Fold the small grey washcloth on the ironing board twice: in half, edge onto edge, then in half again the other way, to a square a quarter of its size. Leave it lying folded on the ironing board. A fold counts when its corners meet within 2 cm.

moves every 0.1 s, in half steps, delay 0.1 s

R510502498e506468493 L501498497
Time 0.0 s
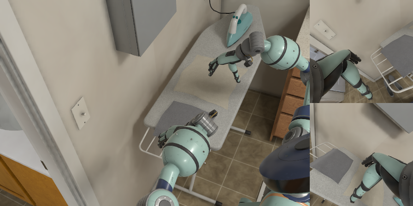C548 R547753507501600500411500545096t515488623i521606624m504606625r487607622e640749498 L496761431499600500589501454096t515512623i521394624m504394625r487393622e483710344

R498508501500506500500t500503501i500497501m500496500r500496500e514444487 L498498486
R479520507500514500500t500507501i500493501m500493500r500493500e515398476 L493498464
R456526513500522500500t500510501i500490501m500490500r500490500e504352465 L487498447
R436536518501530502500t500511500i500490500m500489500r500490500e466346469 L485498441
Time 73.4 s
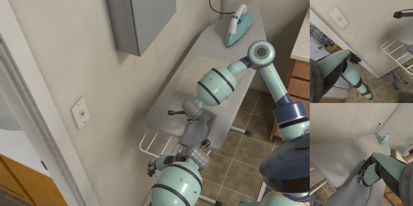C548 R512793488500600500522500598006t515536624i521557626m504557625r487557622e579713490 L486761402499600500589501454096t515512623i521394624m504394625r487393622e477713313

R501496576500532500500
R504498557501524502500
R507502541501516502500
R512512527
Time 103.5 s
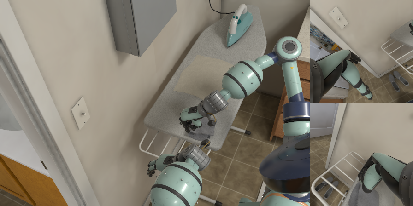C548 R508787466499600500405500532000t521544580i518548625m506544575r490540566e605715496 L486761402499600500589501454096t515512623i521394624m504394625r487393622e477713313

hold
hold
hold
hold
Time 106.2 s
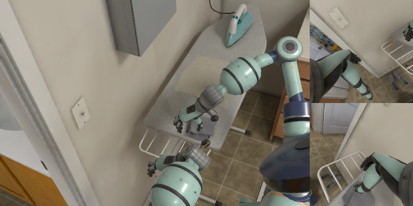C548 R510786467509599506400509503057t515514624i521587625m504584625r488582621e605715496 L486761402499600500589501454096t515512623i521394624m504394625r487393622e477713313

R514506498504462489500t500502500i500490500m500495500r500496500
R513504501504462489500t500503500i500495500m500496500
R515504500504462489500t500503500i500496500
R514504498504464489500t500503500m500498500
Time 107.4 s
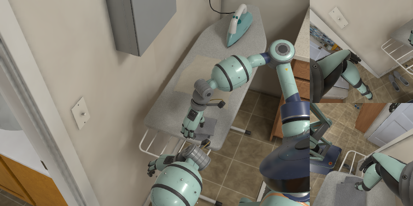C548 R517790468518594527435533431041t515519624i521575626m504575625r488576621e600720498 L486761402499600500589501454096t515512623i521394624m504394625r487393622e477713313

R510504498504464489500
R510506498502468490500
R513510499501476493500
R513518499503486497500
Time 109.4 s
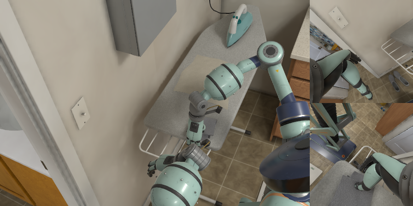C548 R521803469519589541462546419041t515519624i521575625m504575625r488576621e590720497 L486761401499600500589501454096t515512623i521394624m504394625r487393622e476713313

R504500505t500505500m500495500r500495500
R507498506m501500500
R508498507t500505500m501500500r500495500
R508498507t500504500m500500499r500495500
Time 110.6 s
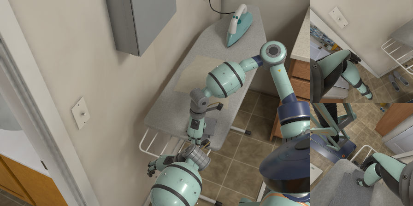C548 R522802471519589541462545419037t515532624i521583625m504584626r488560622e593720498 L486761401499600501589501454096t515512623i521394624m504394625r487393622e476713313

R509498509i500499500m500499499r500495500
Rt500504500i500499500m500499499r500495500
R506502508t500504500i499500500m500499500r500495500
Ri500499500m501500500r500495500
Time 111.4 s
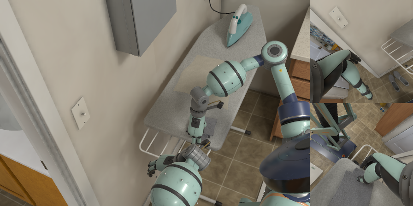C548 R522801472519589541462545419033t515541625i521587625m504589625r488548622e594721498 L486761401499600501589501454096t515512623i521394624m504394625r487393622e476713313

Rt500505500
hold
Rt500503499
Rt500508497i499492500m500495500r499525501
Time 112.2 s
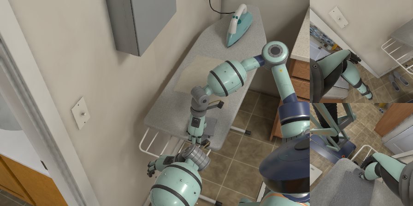C548 R522801472518591538461542418021t515552622i521587625m504589625r488578622e595721498 L486761401499600501589501454096t515512623i521394624m504394625r487393622e476713313

R509500509491500504500
hold
hold
R504500498500500500500t500501499i500491500
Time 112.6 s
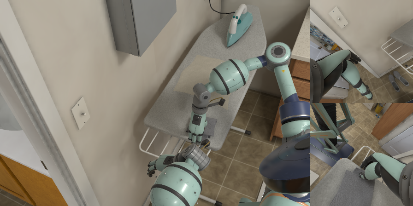C548 R523801473516593533460537416021t515553622i521588625m504590626r488580622e599724500 L486761401499600501589501454096t515512623i521394624m504394625r487393622e477713313

Rt501502499i500490500m500494499
Rt501503499i500490500m500494499
Rt501503499
Rt500504499i500490500
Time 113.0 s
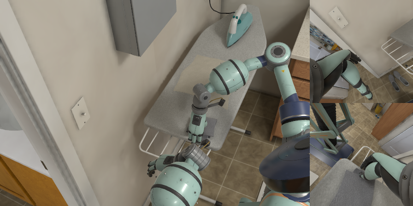C548 R523801473516593532460536416017t516555621i520586625m504588625r488580622e599724500 L486761401499600500589501454096t515512623i521394624m504394625r487393622e477713313

Rt500504499i500489500m500494500
Rt500504499
Rt501504498i501488499m501493500
Rt501504498i501487499
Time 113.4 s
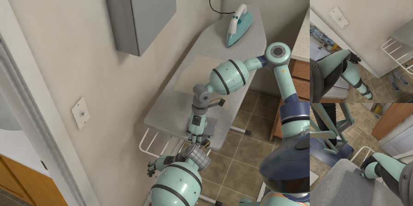C548 R523801472516593532460536416012t516559620i520585626m503587625r488580622e599724500 L486761401499600501589501454096t515512623i521394624m504394625r487393622e477713313

Rt500504498
Rt500504498i500486499m500493499 L504498500
Rm500493499
Rt500503498i500485499m500492499
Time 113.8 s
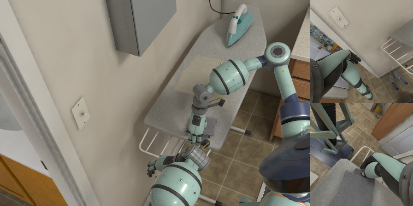C548 R522801472516593532460536416007t517563618i521584626m504587626r488580622e599724500 L486761401499600501589501454096t515512623i521394624m504394625r487393622e477713313

Rt500503498
Rt500503498i500484498
Rt501503499i500484498m500492499 L504498500
Rt501503499i500483498
Rt501503499i500483498m501491499
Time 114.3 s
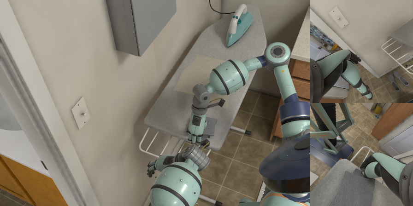C548 R522802472516593532460536416002t517568615i520584626m504586626r488580622e599724500 L486761401499600501589501454096t515512623i521394624m504394625r487393622e476713313

Rt500503498i500482498
Rt500503497m501491498
Rt500503497i500481497
Ri500481497m500491498
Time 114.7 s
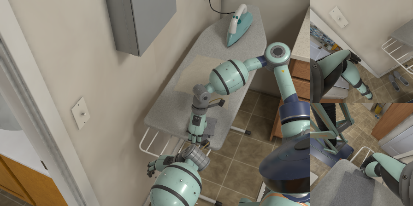C548 R522801472516593532460536416000t518572613i520582626m504584625r488580622e599724500 L486761401499600501589501454096t515512623i521394624m504394625r487393622e476713313

Rt500499501i500483498m500493499
Rt500499501i500481497
Rt500500501i500480497r500499500
Rt501504499i500477497m500497500r500497500
Rt501504498
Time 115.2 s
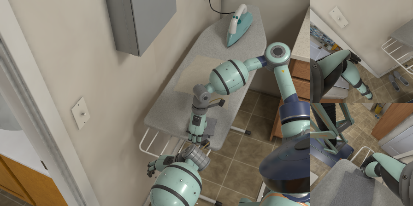C548 R522802472516593532460536416000t518572613i520584626m504577624r488579622e599724500 L486761401499600501589501454096t515512623i521394624m504394625r487393622e476713313

hold
Ri500477496
Rt500501499
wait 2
R504496505m500499500r500499500
R503494501t499491505i501479497r500498500
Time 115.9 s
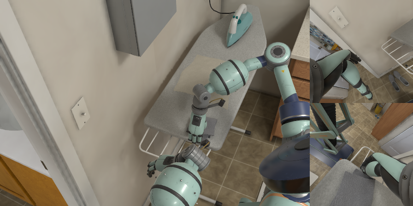C548 R522802472516593532460536416000t518575612i520583626m504574624r488577622e599724500 L486761401499600501589501454096t515512623i521394624m504394625r487393622e476713313

R502488499t498474510i501484499m500498501r500496500
R499486494t497455510i500494500m500497501r500495500
R498490490497500503500t498460508i500498500
R498496490494500505500
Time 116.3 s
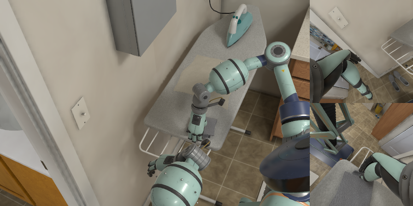C548 R522800472516593533460536416012t516543622i521569625m504571625r488572622e598723500 L486761401499600500589501454096t515512623i521394624m504394625r487393622e476713313

R500500496t500487501
hold
hold
hold
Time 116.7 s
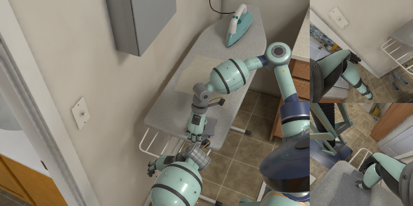C548 R521800471514594530459533415031t515524624i521570625m504570625r488571622e599724500 L486761402499600500589501454096t515512623i521394624m504394625r487393622e476713313

R504500498
hold
R504502500
R504504498
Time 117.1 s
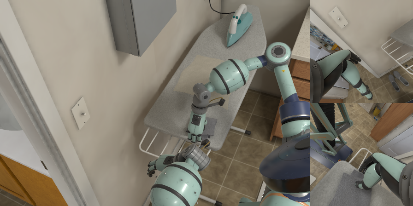C548 R521800471514594530459533415032t515524624i521570625m504570625r488571622e599724500 L486761401499600500589501454096t515512623i521394624m504394625r487393622e476713313

R504506498
R502506499
hold
hold
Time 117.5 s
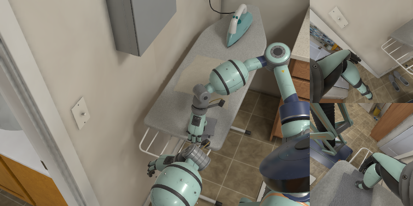C548 R521801471514594530459533415032t515523624i521570625m504570625r488571622e599725500 L486761401499600500589501454096t515512623i521394624m504394625r487393622e476713313

hold
R503500497
R502504495
R503508497
R502508499
R502506499
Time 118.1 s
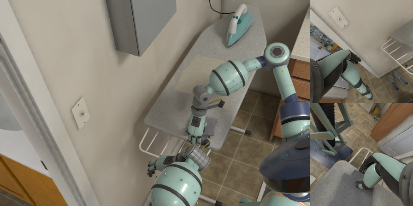C548 R521803470514594530459533415032t515523624i521570625m504570625r488571622e598725500 L486761401499600500589501454096t515512623i521394624m504394625r487393622e476713313

R504506500
R504504500i500501501m500500501
hold
Ri500502501
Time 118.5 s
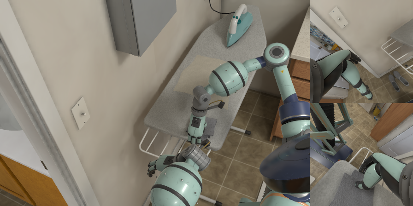C548 R521803470514595530459533415032t515522624i521569625m504570625r488571622e598725500 L486761401499600501589501454096t515512623i521394624m504394625r487393622e476713313

hold
Rt500502500i500503501
hold
Ri500504501
R503504503498500501500
R504502505491498504500
R506502504491500504500
R505502502495500502500i499504501
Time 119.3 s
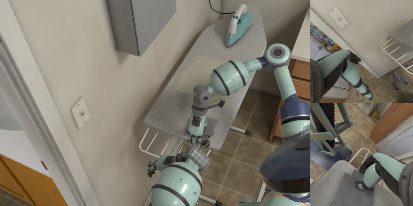C548 R521803471512596526459528413031t515523625i521570626m504570626r488571622e599726501 L486761401499600500589501454096t515512623i521394624m504394625r487393622e476713313

Rt499501500
Ri500504500
hold
hold
Rt500504500i500496500m500496500r500496500
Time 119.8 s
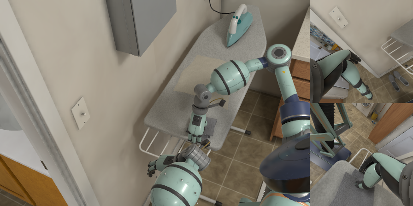C548 R521803471511596525459527413031t515524625i521570626m504570626r488571622e600727501 L486761401499600500589501454096t515512623i521394624m504394625r487393622e476713313

R505502502502502499500t500505500m500494500r500495500
R507502506504502498500i500495500r500495500
R505500506t500506499m500497499r500495500
R506500504496500502500t501517495i500491498m500495498r500494500
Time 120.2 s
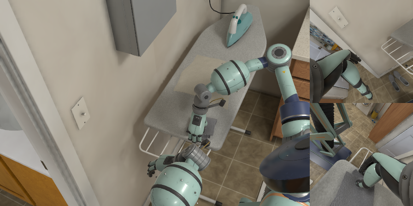C548 R522803471512596526458528414024t515527625i521567625m504566626r488566622e600727501 L486761401499600500589501454096t515512623i521394624m504394625r487393622e476713313

R506500504487500506500t502524492i500487496m500493497
R506498504480500509500t502519494i500490497m500495498
R506498504474498511500t501507498i500497499r500498500
R507500506472498515500t500499501i500499500m500499501r500498500
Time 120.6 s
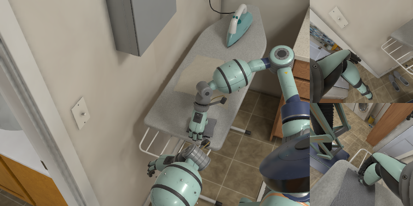C548 R522803472508598516457518411001t516543620i521559623m504560623r488561622e604730502 L486761401499600500589501454096t515512623i521394624m504394625r487393622e476713313

R507500506472500515500t500496502i500501501m500500501r500498500
R506500504476500511500t500494502r500498500
R505502502484500507500t500494502r500498500
R504502500491500504500t500494502i500501500r500498500
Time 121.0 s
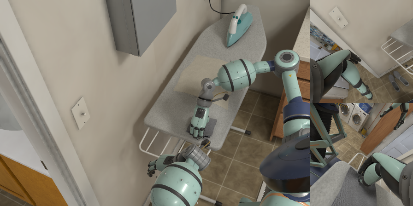C548 R522803472499600498457498410004t516541621i521560624m504560625r488558622e611738504 L486761401499600500589501454096t515512623i521394624m504394625r487393622e476713313

Rt500494502
hold
Rt499494502
Rt499494502i500501501m500500501
R501496497504500498500t499493502i500502501m500501501r500501500
R498492496511500495500t499488502i500505501m500506501r499507500e461468496
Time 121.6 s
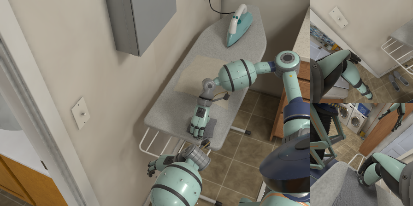C548 R522803472497600496457495410006t516540622i521561625m504560625r488557622e612739504 L486761401499600500589501454096t515512623i521394624m504394625r487393622e476713313

R496488495519500489500t500484502i500509500m500510500r500511500e448450491
R492484493527502486500t500485501i500509500m500511500r500509499e437442487
R490484491529502487500t500488501r500510500
R484486494531500486500t500494500m500503500r500507500
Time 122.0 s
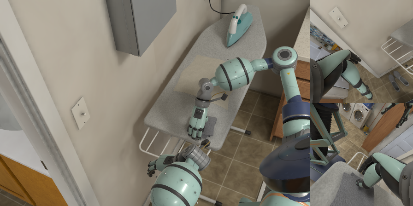C548 R521801472503600505457506410025t515528624i521568625m504567625r487565622e606731502 L486761401499600500589501454096t515512623i521394624m504394625r487393622e477713313

R483492497528500485500t500499500
R481496497527500488500
R485500500524500489500
R492502501516500493500
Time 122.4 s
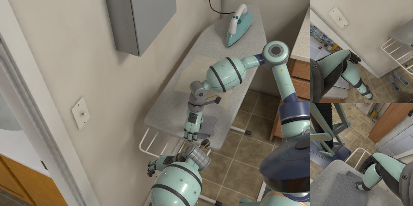C548 R517799472514595529459532415036t515521624i521572625m504572625r488573622e595720498 L486761401499600500589501454096t515512623i521394624m504394625r487393622e476713313

R496506502509500496500
R501512502
R503514503
hold
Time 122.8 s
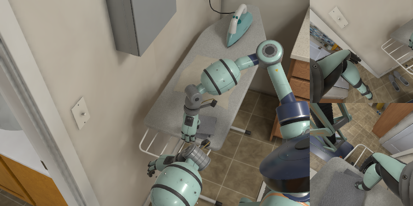C548 R515801473518591536460541418036t515521624i521572625m504572625r488573622e589717496 L486761401499600500589501454096t515512623i521394624m504394625r487393622e476713313

hold
hold
hold
R503498503t500502500i500498500m500498500r500498500
R504500505t500505500i500495500m500495500r500495500
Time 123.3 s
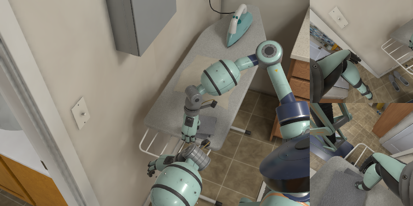C548 R516802473518591536460540418036t515521624i521572625m504572625r488573622e589718496 L486761401499600500589501454096t515512623i521394624m504394625r487393622e476713313

R507500506t500505500i500495500m500495500r500495500
R506500504t500505500i500495500m500495500r500495500
R505498502t500504500i500495500m500495500r500495500
R505498502t500504500i500495500m500495500r500495500
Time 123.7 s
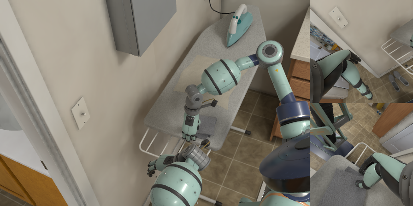C548 R516802474518591536460540418026t515526624i521567625m504567626r488568622e590718496 L486761401499600500589501454096t515512623i521394624m504394625r487393622e476713313

R504496500t500504500i500495500m500494500r500495500
R504494500t500504500i500495500m500494500r500495500
R504492500t500504500i500494500m500494500r500495500
R503492501t500504500i500494500m500494500r500495500
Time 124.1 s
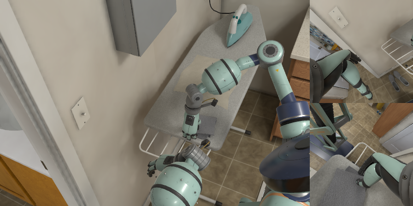C548 R516802475518591536460540418014t515531624i521560626m504559626r488561622e590718496 L486761401499600500589501454096t515512623i521394624m504394625r487393622e476713313

R503492501t500505500i500494500m500494500r500495500
R504492500t500505500i500494500m500494500r500494500
Rt500505500i500494500m500494500r500494500
Rt500506500i500493499m500494500r500494500
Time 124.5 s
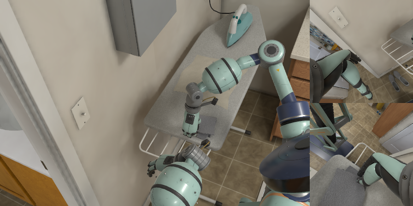C548 R517800475518591536460540418003t516535625i521554626m504553626r487555622e591718496 L486761401499600500589501454096t515512623i521394624m504394625r487393622e476713313

R502498499t499507499i500494498m500494499r500494500
hold
Rt501516494i499491496m501493496r500497499
Rt503528488i498485493m501490494
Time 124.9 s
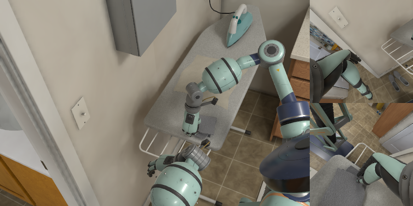C548 R516800475518591536460540418000t515535626i521550625m504550627r487548622e591718496 L486761401499600500589501454096t515512623i521394624m504394625r487393622e476713313

Rt504537482i497480490m501487492
hold
Rm501487493
hold
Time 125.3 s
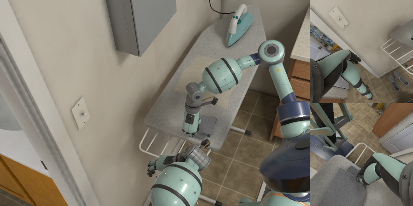C548 R516800475518591536460540418000t517538625i521545623m508551627r487547621e591718496 L486761401499600500589501454096t515512623i521394624m504394625r487393622e476713313

Ri498485492
hold
Rt505532484
Rm504488493
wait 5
R498490490
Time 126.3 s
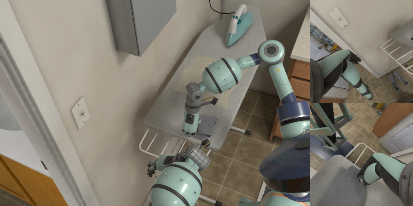C548 R516800475518591536460540418000t514540624i520546624m501550627r487547621e591718496 L486761401499600500589501454096t515512623i521394624m504394625r487393622e476713313

R494484481
R489482474
R488484473
R487488475
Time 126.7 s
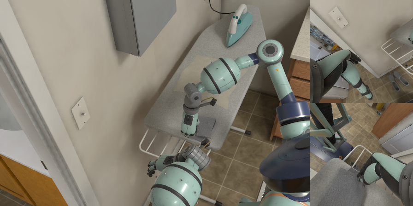C548 R514797472518591537460541418000t514540624i520546624m501550626r487547621e589716495 L486761401499600500589501454096t515512623i521394624m504394625r487393622e476713313

R488492477
R493496485
hold
R504498498
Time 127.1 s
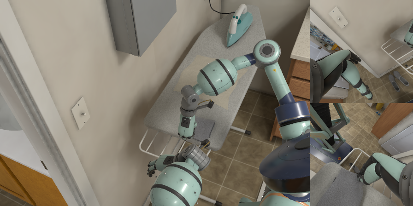C548 R512796468518591536460541418000t514540624i520546624m501550626r487547621e585714493 L486761401499600500589501454096t515512623i521394624m504394625r487393622e476713313

hold
hold
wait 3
R508482512496500502500
R513464525493500503500
